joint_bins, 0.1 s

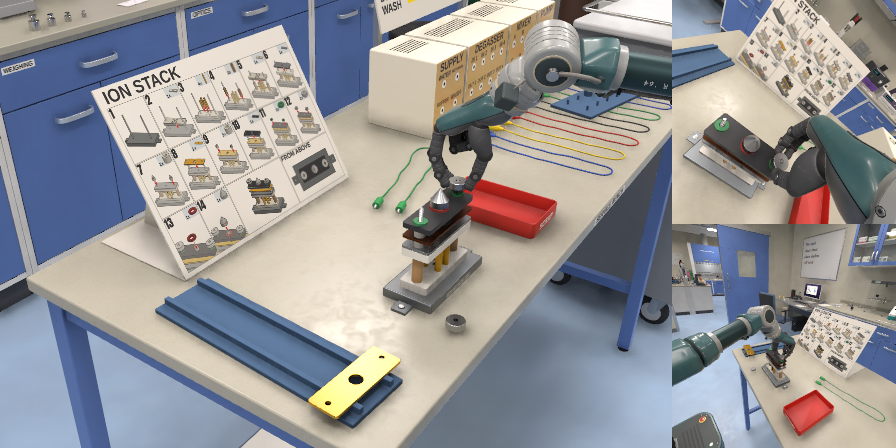R joints 119 101 -113 117 -107 63 -154, 439 -426 146, 1 1 -100, 99 -10 1, 18, tips 14 28 124, 24 61 125, 6 62 125, -11 43 56, -22 41 51. Torso joints 680. Base. Camera 167 528 636, 38 -78 -50, -90 -44 0

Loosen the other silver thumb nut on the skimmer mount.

128 128 128 129 126 129 131 8 128 126 129 128 128 128 128 129 128 128 128 128 128 128 128 128 128 128 128
